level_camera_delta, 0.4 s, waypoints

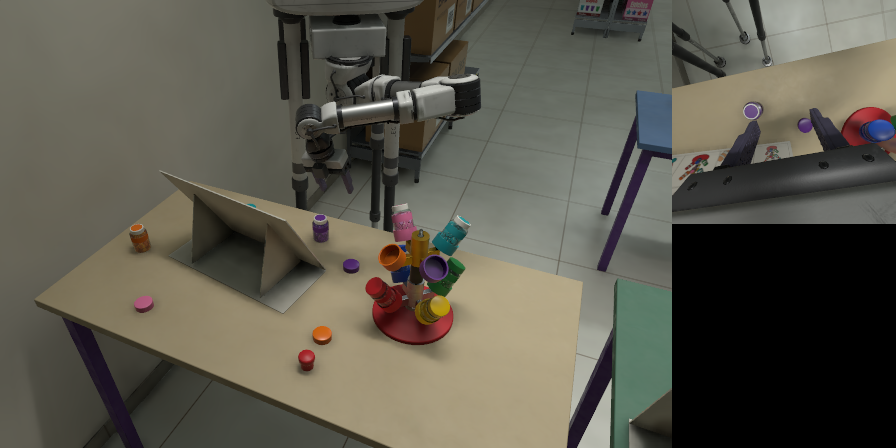R -10 715 1139, 27 94 20, 89 -16 -43, 70. Base. Camera 926, -1 59 81, 100 2 0

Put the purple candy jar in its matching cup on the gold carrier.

R454580543532546494500 B500500500
